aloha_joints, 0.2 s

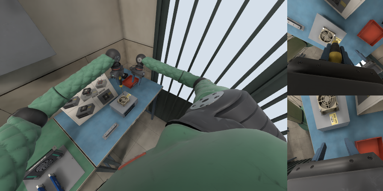R joints 26 56 -28 104 85 -94 -76, 684 -402 164, -12 41 -91, 96 28 0, 60. L joints 68 3 -75 92 68 -103 119, 677 -253 262, 0 0 -100, 58 -82 0, 29. Torso joints 876. Base. Head -38 50. Camera 127 -56 770, 50 -39 -77, -62 -79 0
[1.192, 0.054, -1.309, 1.613, 1.183, -1.800, 2.077, 0.26, 0.462, 0.971, -0.483, 1.813, 1.485, -1.639, -1.331, 0.54, 0.876, 0.000, 0.000, 0.000, -0.664, 0.871]

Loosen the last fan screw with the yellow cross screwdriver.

[1.240, 0.064, -1.360, 1.609, 1.236, -1.753, 1.781, 0.00, 0.463, 0.970, -0.483, 1.812, 1.485, -1.640, -1.331, 0.54, 0.875, 0.000, 0.000, 0.000, -0.664, 0.872]
